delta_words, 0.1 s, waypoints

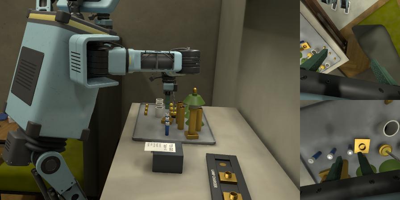R 104 450 1465, 0 100 0, 4 0 100, 39. L -246 170 1667, 0 100 0, -64 0 77, 110. Base. Camera 1382, 1 28 96, 100 -4 0

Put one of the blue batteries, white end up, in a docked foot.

R right 1 down 16 close 2 L right 0 B500500500
